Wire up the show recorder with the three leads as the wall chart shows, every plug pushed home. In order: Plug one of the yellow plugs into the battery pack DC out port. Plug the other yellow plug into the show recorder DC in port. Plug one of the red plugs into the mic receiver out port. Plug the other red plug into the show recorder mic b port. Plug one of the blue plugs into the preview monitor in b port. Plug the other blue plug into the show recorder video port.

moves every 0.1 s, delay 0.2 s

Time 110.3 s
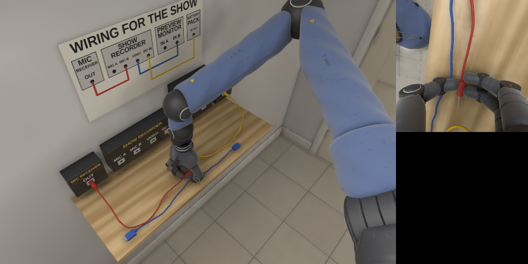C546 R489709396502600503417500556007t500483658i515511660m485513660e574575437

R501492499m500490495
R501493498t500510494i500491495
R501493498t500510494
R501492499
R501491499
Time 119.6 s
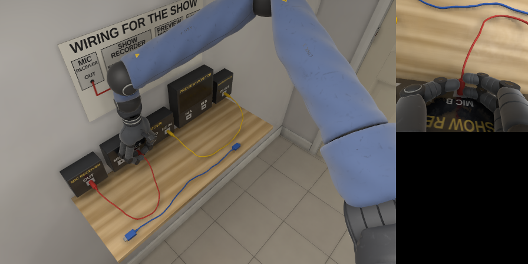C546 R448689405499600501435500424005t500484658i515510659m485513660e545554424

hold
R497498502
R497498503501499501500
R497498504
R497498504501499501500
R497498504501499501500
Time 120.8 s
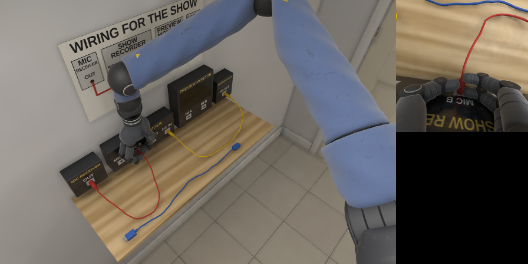C546 R448689405498600502436500423005t500484659i515511659m485513660e545554424

R500497498499500499500
R501497498
R502498497500501500500
R503498496500501500500
hold
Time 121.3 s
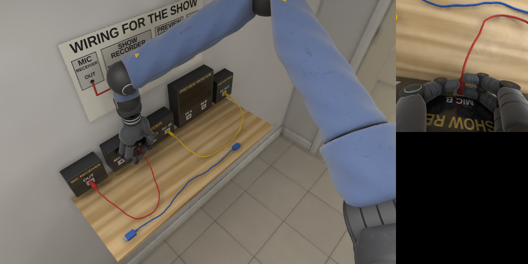C546 R448689405499600501435500424005t500484659i515511659m485512660e545554424

hold
R502498498t500511494i500492496
Rt500506496i500497498m500496497
Rt500496499i500508500m500506499
Rt500489502i500513501m500512500
Rt500487502i500514501m500514500
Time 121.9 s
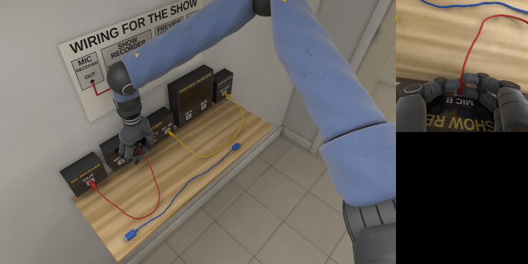C546 R448689405499600501435500424006t500484658i515512659m485513660e545554424

R501499499t500491501i500510501m500509501
Rt500497499
hold
hold
hold
R502495498
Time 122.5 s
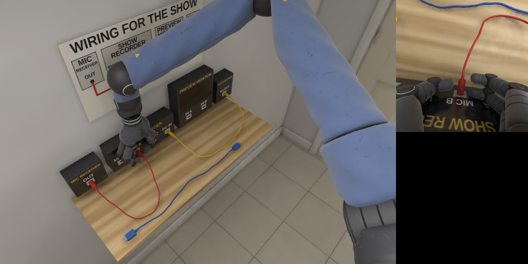C546 R448689405499600501435500424031t500472659i515526660m485526660e545554424

R502493498
R502491497
R502490497
R502490497
R503490497
R503490496
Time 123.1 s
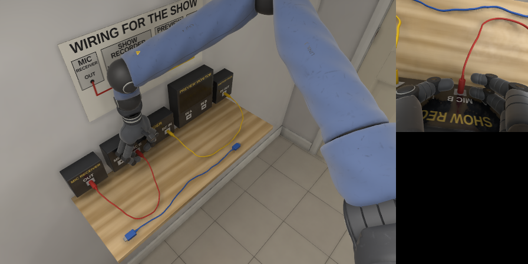C546 R449685404499600501435500424031t500472659i515526660m485526660e547552424

R503490496
R503491496
R504492496
R505493496500501500500
R507493497500502500500
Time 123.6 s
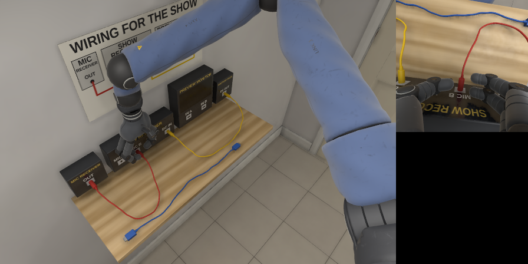C546 R450681403499600501435500424031t500472659i515526660m485526660e549550424

R509493498500503500500
R512493499500504500500e510506505
R515493499501506500500e513507506
R519494501501508500500
R521494502501511500500
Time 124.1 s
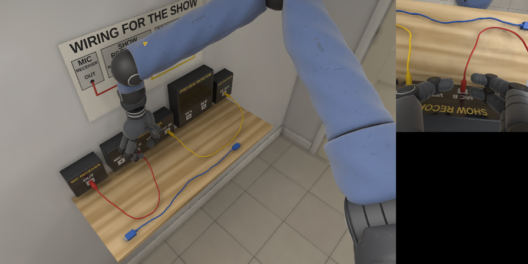C546 R454678402499600501431500428031t500472659i515526660m485526660e555551426

R524494504501513499500
R527494506501515499500
R529495508502516500500e526504506
R532496510502517500500e528499504
R534495511502518499500e528494501
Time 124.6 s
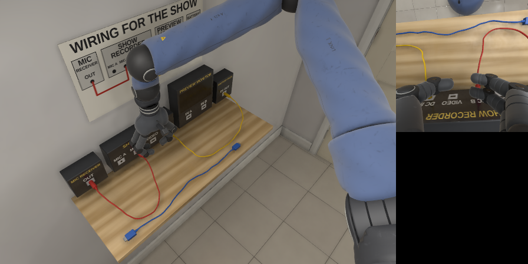C546 R467676405499600503416501446031t500472659i515526660m485526660e568554429

R534495511502519499500e527489498
R534496510502519499500e526487496
R533497509502518499500e525490497
R532498509502517500500e524491496
R531500509502517500500e525498499
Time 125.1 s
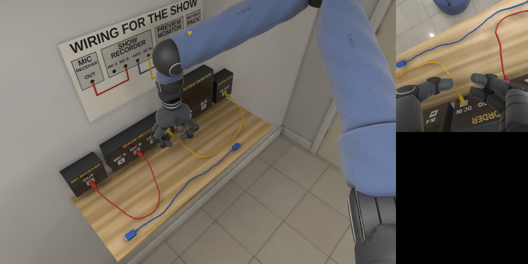C546 R484675411501600506403502477031t500472659i515526660m485526660e584549428

R530502508501516499500e522497498
R529505508501515499500e518495497
R528506508502515499500e519499499
R528509508502514500500e522511503
R528511508502514500500e519504500
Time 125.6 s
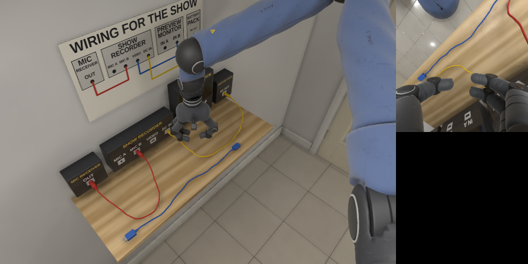C546 R500677417503600508400502507031t500472659i515526660m485526660e597547427

R527511508501514499500e512492495
R526511507501513499500e512495496
R525511506502512500500
R524512506502512500500
R523513506501511500500
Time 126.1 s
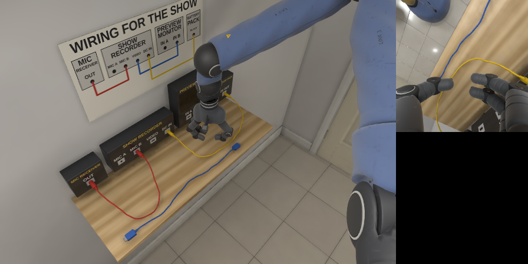C546 R514683421505599509405502532031t500472659i515526660m485526660e606547426

R521514506501510500500
R519514505501510500500
R518512505501509499500
R517511505501508499500
R515510505501508500500e510511503
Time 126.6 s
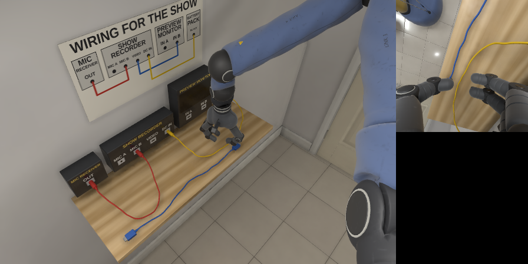C546 R526691425507599509413501550031t500472659i515526660m485526660e613550426

R514510504501507500500e511512503
R513509503501506500500
R512508502501506500500
R510507502501505500500
R510507502501505500500
